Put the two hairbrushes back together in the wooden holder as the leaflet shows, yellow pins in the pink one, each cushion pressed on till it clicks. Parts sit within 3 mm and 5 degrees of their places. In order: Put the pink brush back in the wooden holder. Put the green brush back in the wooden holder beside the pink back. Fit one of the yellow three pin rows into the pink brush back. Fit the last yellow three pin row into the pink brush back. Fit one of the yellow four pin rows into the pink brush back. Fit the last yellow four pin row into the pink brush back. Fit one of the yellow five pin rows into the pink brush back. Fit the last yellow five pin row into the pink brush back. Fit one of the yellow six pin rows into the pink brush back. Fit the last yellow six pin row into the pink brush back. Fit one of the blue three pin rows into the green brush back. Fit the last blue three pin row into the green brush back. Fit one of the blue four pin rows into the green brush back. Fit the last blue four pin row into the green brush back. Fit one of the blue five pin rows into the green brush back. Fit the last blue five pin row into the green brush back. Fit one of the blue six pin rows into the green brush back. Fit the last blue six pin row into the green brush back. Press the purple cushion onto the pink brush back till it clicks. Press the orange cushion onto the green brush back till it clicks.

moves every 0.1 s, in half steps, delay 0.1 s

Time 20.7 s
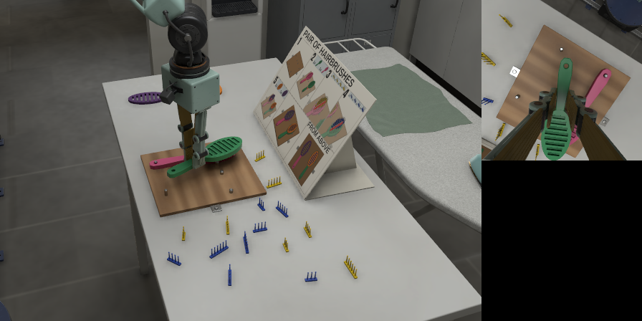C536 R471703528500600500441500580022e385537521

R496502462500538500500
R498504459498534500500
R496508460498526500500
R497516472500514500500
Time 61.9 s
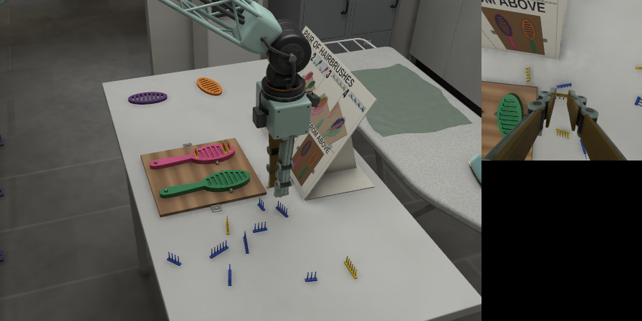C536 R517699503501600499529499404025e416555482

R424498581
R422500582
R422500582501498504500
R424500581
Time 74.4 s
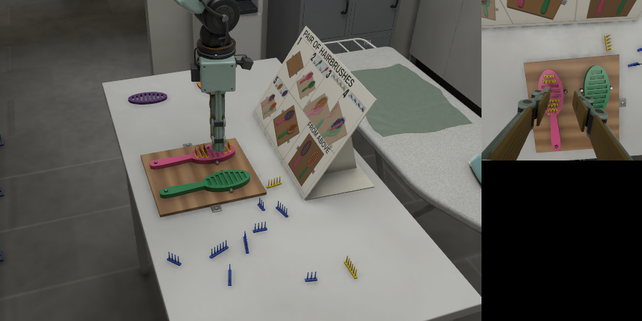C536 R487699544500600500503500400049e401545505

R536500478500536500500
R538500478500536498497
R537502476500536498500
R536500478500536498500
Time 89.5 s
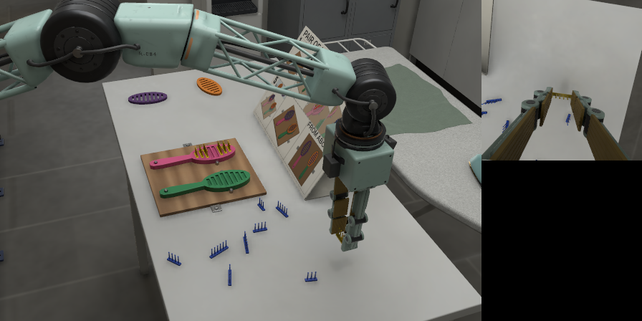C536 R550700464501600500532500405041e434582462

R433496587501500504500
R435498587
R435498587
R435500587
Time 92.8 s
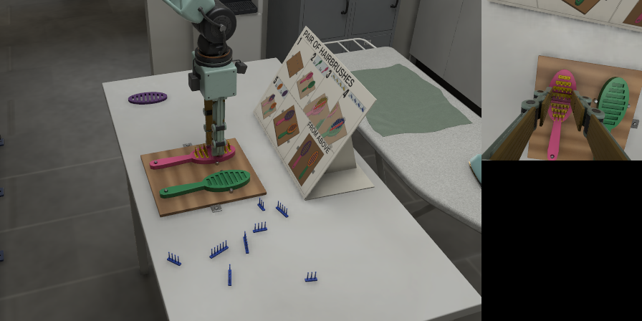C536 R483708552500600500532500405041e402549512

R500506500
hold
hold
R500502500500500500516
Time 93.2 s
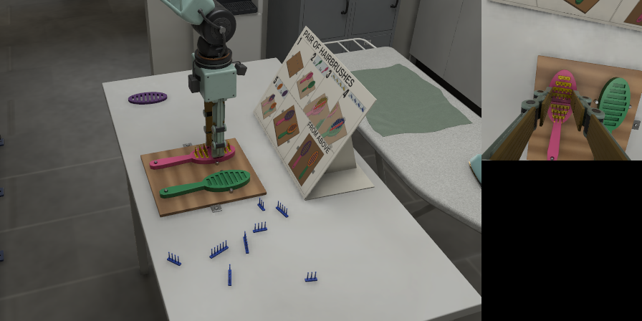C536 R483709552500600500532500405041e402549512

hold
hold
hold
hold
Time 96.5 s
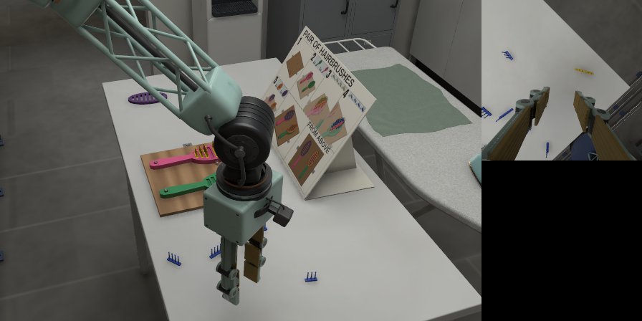C536 R501699420500600502437501422054e408543434

R509530423496514501500
R508540450496506499500
R505540478496502499500
R500526492
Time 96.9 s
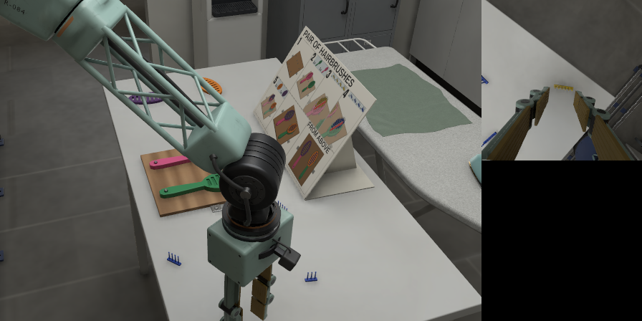C536 R502706408499600501431500427054e412549427

R500512500498500499500
hold
hold
hold
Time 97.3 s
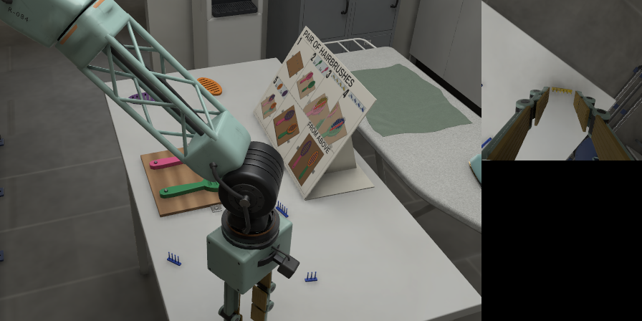C536 R502708408500600500431500427054e412549427

R499510502
R497522505500502500500
R497528503
R498524500
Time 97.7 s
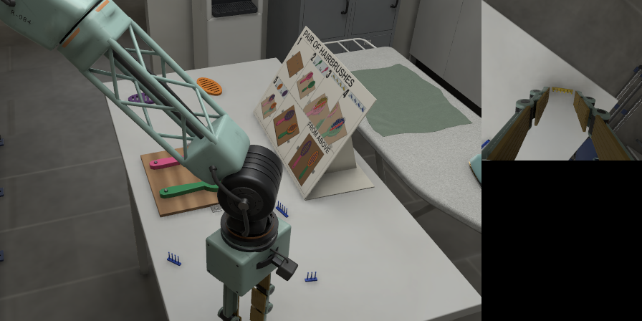C536 R502712408500600500431500428054e414551427

R500516500
R502510500
hold
R500500500
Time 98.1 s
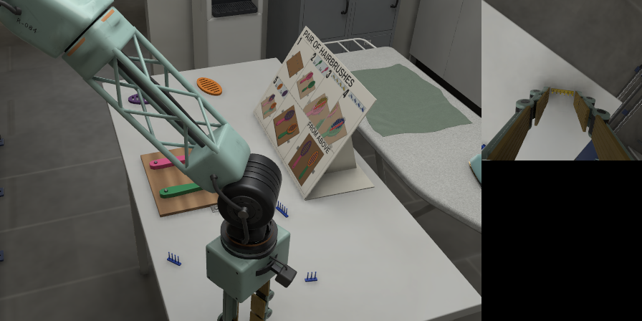C536 R502714408500600500431500428054e415553427

R500500500500500500460
R500500500500500500460
R500500500500500500460
R500500500500500500460
R500500500500500500490
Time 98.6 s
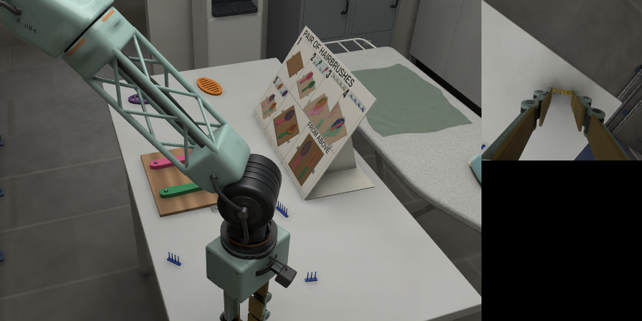C536 R502714408500600500431500428042e414552427

R500500500500500500490
R500500500500500500490
hold
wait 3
R500484500
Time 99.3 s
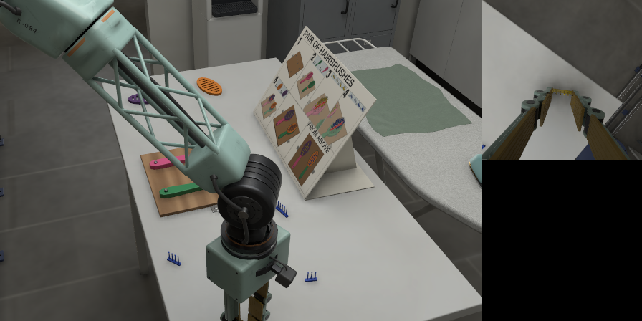C536 R502714408500600500431500428041e415553427

R499466502
R498438515
R496426532500496500500
R490442565500488502500
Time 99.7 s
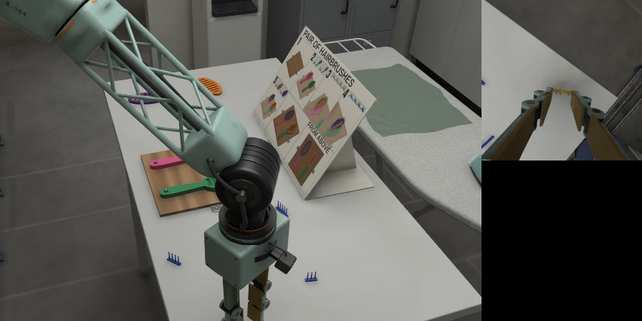C536 R501703411501600500432501427041e410545430

R485472595500478502500
R483496612499474502500
R482498614500474502500
R482500614502474501500
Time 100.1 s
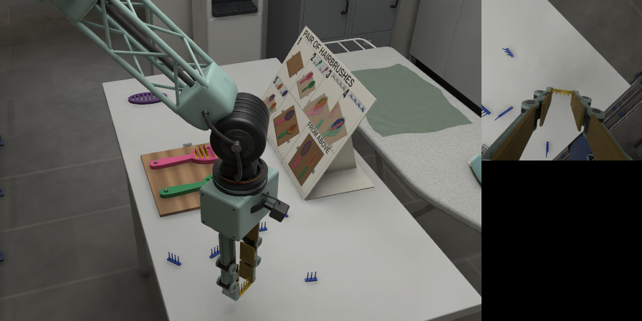C536 R498699433501600499445499416041e407540443

R481500612502474501500
R481500612502476501500
R481500612502476501500
R481500612502474501500
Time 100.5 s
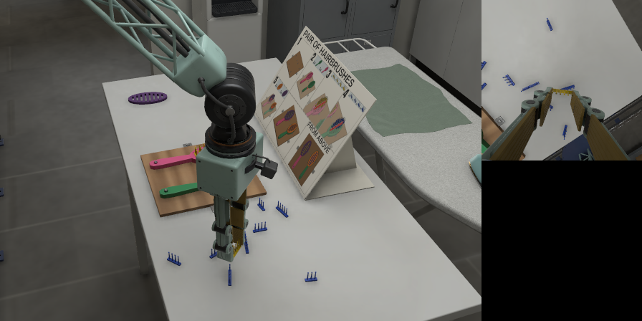C536 R494699457500600499461499408041e405537457

R481500612502474501500
R483500612504474501500
R483500612504474501500
R481498612502476501500
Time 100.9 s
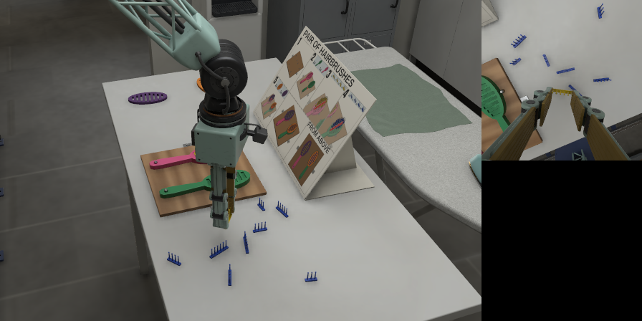C536 R490699481500600499480499402041e403535470

R482500614502476501500
R484500614502474501500
R483500612502474501500
R481500612504474501500
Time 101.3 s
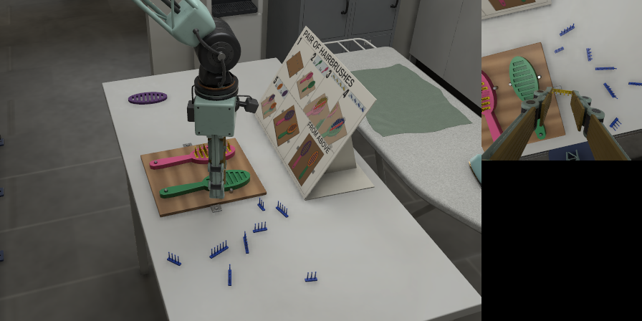C536 R486699505500600499499499400041e400536484

R481500612504474499500
R483500612504476499500
R483500612502476501500
R483502610502476501500
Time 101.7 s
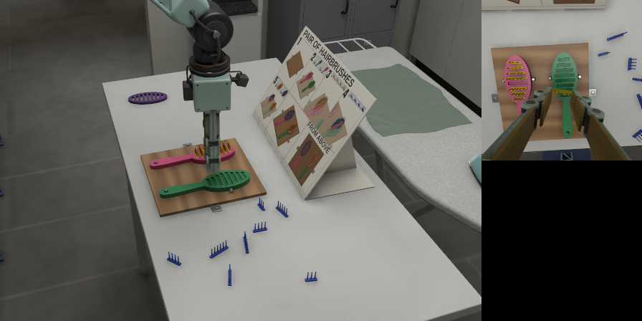C536 R482699529500600499517499402041e398538498

R483504605502476501500
R486510590504480499500
R489518569504486499500
R494522541
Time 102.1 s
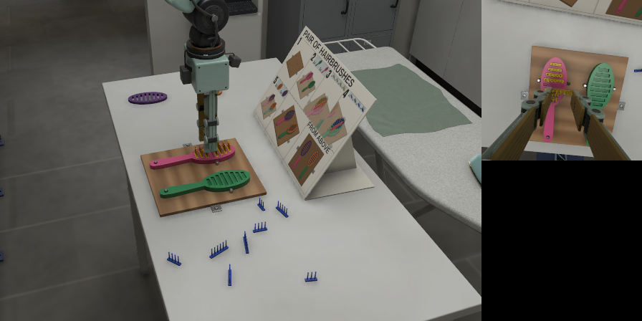C536 R478701548500600499532499405041e396542509

R498522517
R500514502
hold
hold
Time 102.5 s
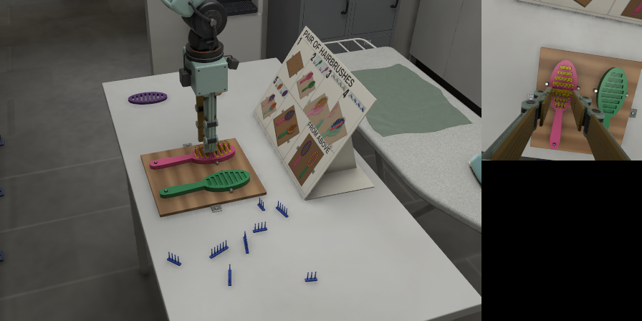C536 R478704550500600500532500405041e397543510

hold
hold
R500508500
R500516500
R500520500
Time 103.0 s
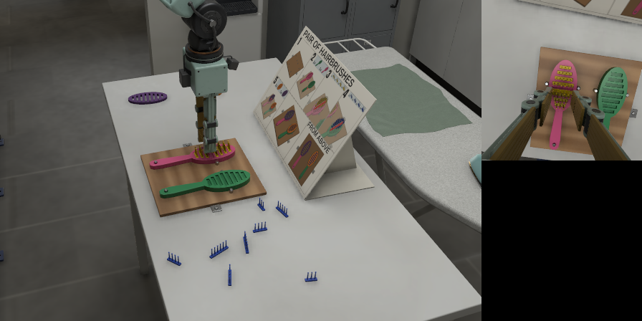C536 R478706550500600500532500405041e398544510

R500514500
R500510500
R500510500
R500510500
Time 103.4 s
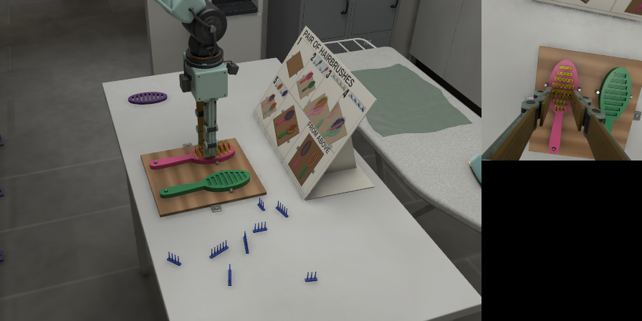C536 R478708550500600500532500405041e399545511

R500510500
hold
hold
R500502500500500500516
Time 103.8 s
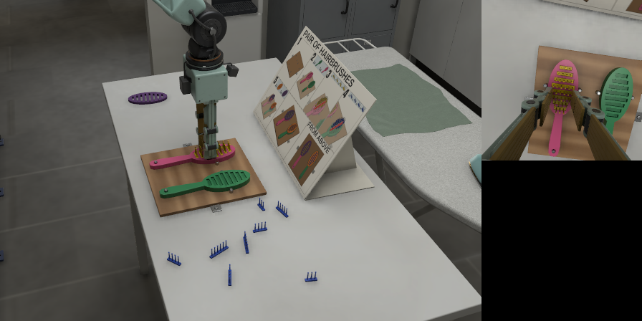C536 R478709550500600500532500405041e399546511

hold
hold
hold
hold
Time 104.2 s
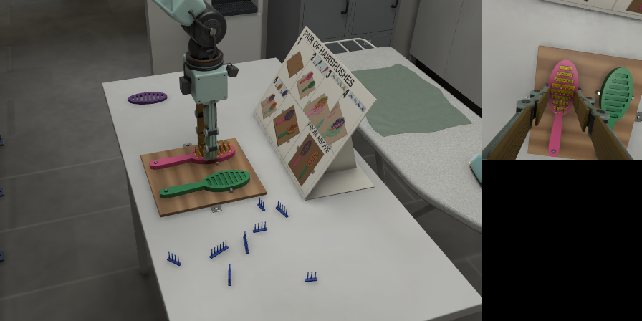C536 R478709550500600500532500405057e399546511

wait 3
R500486500
R500470500
R502448493
R510440483500498500497
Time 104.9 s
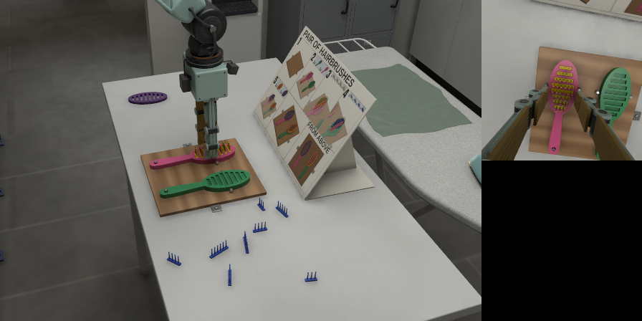C536 R478705550500600500532500405057e397543510

R526452454500486502500
R539476428500474502494
R550496413500468502500
R551500407498464500500
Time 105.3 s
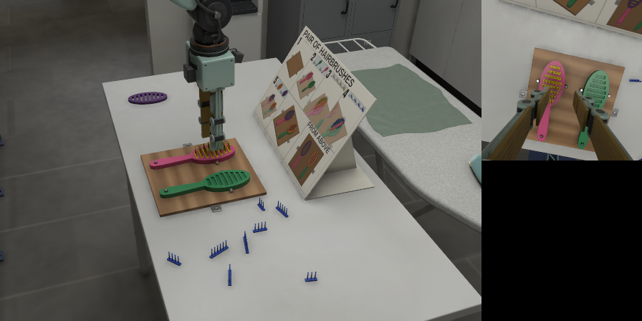C536 R484697539500600501544501410051e399541501

R554502404498462499500
R554504404498464499495
R552504404500464500500
R554504404500464498497
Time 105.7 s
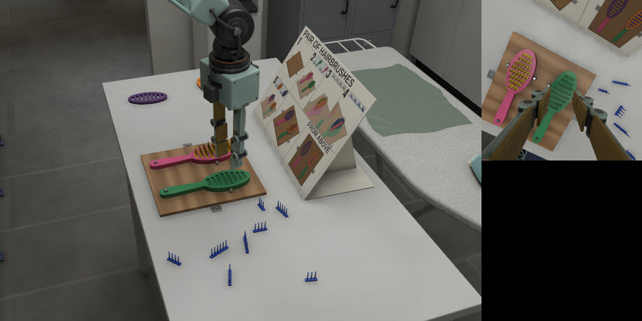C536 R495697519499600501567501425046e406544489

R554504404498464499500
R552502404498464499497
R552504406498464499500
R552502404499464496497
